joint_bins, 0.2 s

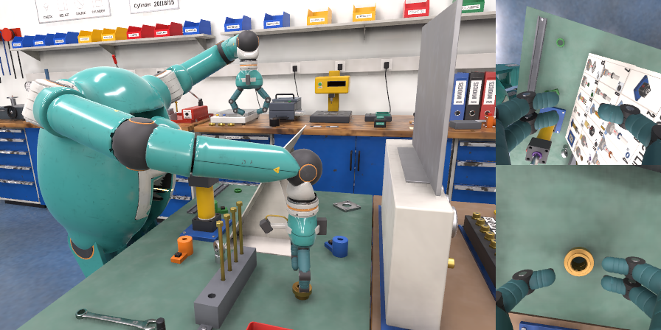R joints 80 39 -74 50 87 -79 -78, 600 -233 41, 0 0 -100, -26 97 0, 48, tips 0 -33 129, 12 32 130, -12 32 131. L joints 113 92 -82 127 -64 91 71, 326 273 307, 0 0 -100, 97 23 0, 41, tips 0 29 130, 12 -28 131, -12 -28 131. Torso joints 484. Base. Camera 719 -855 457, -33 91 -26, 94 33 -4

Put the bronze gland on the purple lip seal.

125 122 128 119 126 132 124 98 128 128 128 128 128 128 128 128 128 128 128 128 128 128 128 128 83 128 128 128 128 128 128 128 128 128 128 128 128 128
